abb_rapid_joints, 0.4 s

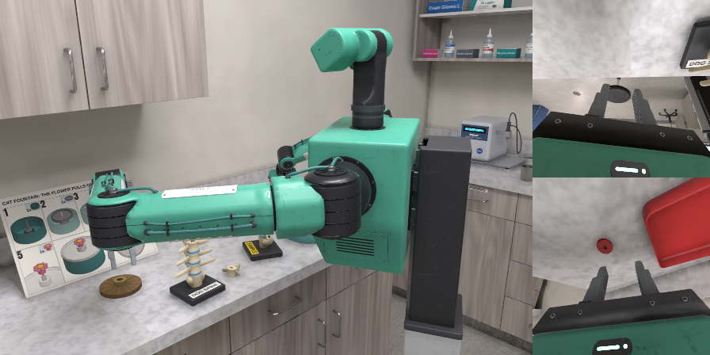R joints 103 86 -124 99 52 -60 82, 524 -679 79, 31 -43 -85, 80 60 -1, 44. L joints 87 27 -93 77 92 -112 -172, 622 203 156, -34 31 -89, -67 -74 0, 38. Torso joints 752. Base. Camera -117 1036 679, 36 -89 -28, -93 -37 -3
T_ROB_R: MoveAbsJ [102.6,86.2,-123.7,99.4,52.5,-60.4,82.1], vmax, fine, tool0;
T_ROB_R: g_MoveTo 44.3;
T_ROB_L: MoveAbsJ [87.4,26.6,-93.3,76.6,92.4,-111.9,-171.7], vmax, fine, tool0;
T_ROB_L: g_MoveTo 37.6;
Set_torso [752.5];
Set_base [0.0,0.0,0.0];

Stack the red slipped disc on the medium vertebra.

T_ROB_R: MoveAbsJ [99.0,87.0,-124.8,96.6,48.1,-55.2,85.8], vmax, fine, tool0;
Set_base [0.0,-0.1,0.0];
